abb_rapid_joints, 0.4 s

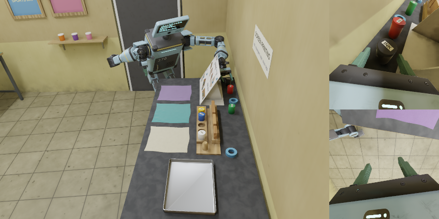R joints 131 72 -72 126 108 -109 -24, 389 -334 166, 0 1 -100, 99 -16 0, 76. L joints 122 56 -104 93 -144 26 62, 719 316 42, 84 -20 -50, -23 -97 0, 76. Torso joints 305. Base. Camera 2244 -891 1112, -76 29 -58, 41 91 -9
T_ROB_R: MoveAbsJ [131.3,72.2,-71.9,125.5,107.7,-108.7,-23.8], vmax, fine, tool0;
T_ROB_R: g_MoveTo 75.8;
T_ROB_L: MoveAbsJ [122.5,56.4,-104.5,93.3,-144.2,26.2,62.1], vmax, fine, tool0;
T_ROB_L: g_MoveTo 75.8;
Set_torso [305.1];
Set_base [0.0,0.0,0.0];

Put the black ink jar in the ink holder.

T_ROB_L: MoveAbsJ [122.6,54.7,-104.6,90.8,-142.8,25.4,61.0], vmax, fine, tool0;
Set_base [-0.1,-0.1,0.0];
